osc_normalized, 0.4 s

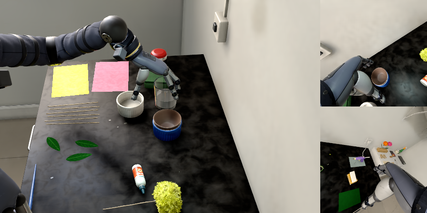R 582 33 1101, 0 0 -100, 100 0 0, 96, tips 15 -12 123, 21 106 124, 4 106 125, -13 107 122, -28 104 102. L 395 569 903, 11 -12 -99, -74 -67 -1, 96, tips 15 13 123, 21 -106 124, 4 -107 125, -12 -107 121, -28 -102 103. Camera 920 -56 1569, -48 59 -65, 78 63 0

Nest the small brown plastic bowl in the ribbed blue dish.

[0.000, 0.000, 0.000, 0.000, 0.000, 0.000, -1.00, 0.000, 0.000, 0.000, 0.000, 0.000, 0.000, 0.000, 0.000, 0.000, 0.000, 0.000, 0.000, 0.000, 0.000, 0.000, -0.032, -0.031, 0.026, 0.000, 0.000, 0.000, -1.00, 0.000, 0.000, 0.000, 0.000, 0.000, 0.000, 0.000, 0.000, 0.000, 0.000, 0.000, 0.000, 0.000, 0.000, 0.000]
